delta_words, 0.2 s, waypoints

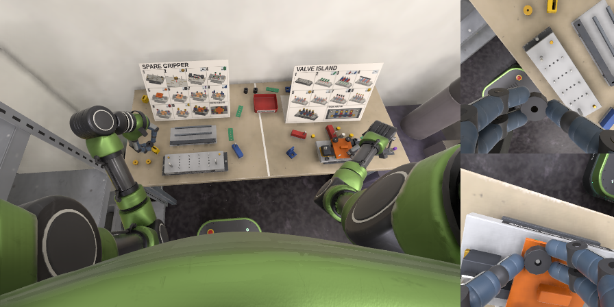R 585 873 377, -10 99 -5, -89 -11 -44, 21, tips 0 -21 145, 12 16 147, -12 17 147. L -287 643 317, 0 100 0, 60 0 80, 14, tips 0 16 145, 12 -15 147, -12 -15 146. Base. Head -4 67. Camera 965, 0 92 39, 100 0 0

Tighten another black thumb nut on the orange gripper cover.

R down 1 near 1 cw 28 close 1t500499500i500500500m500495500 L right 0 tipaway 0 close 14t500489496i500511496m500508497 B500500500
